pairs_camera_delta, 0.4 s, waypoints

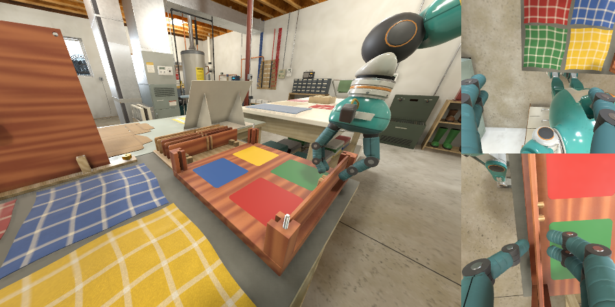R 224 34 333, -16 92 35, -67 -36 65, 22, tips 0 -20 145, 12 19 147, -12 19 147. L -363 -194 -217, 0 91 42, 75 -28 61, 126, tips 0 75 145, 12 -74 147, -12 -74 147. Base. Head -42 25. Camera 258, 0 -91 -42

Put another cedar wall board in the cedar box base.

R: position x=+1 y=-20 z=-9 rotation rx=+0.0 ry=+0.0 rz=+0.0 grip=+1 thumb thumb_x=+0 thumb_y=+0 thumb_z=+0 index index_x=+0 index_y=+0 index_z=+0 middle middle_x=+0 middle_y=+0 middle_z=+0 | L: position x=+0 y=+0 z=+0 | base forward=+0 left=+0 turn_left=+0.0
